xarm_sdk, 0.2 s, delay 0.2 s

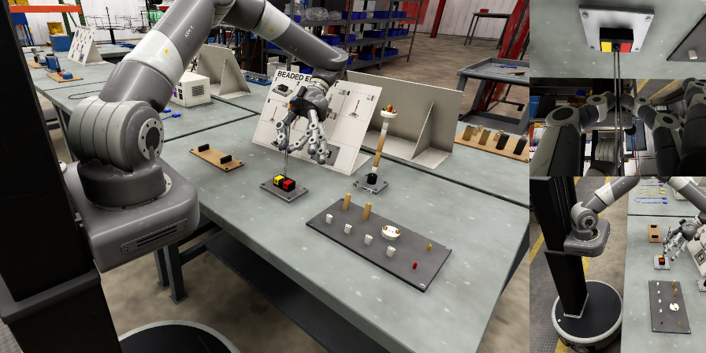R 519 39 148, -70 -14 -70, 14 -99 6, 4, tips 0 -15 175, 30 100 175, 0 12 177, -30 96 176. Camera -52 -535 504, 56 66 -50, 77 -64 2
arm.set_servo_cartesian([518.8, 39.2, 147.7, 175.1, 45.0, 4.9])
arm.set_gripper_position(20)
arm.move_thumb(0.0, -14.7, 175.0)
arm.move_index(30.3, 99.8, 174.7)
arm.move_middle(0.0, 12.3, 177.5)
arm.move_ring(-30.3, 95.8, 175.6)

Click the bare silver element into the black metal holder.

arm.set_servo_cartesian([518.3, 38.5, 146.0, 175.1, 44.9, 4.9])
arm.set_gripper_position(0)
arm.move_thumb(0.0, 2.7, 167.3)
arm.move_index(30.3, 99.5, 174.8)
arm.move_middle(0.0, -14.9, 163.6)
arm.move_ring(-30.3, 95.5, 175.8)
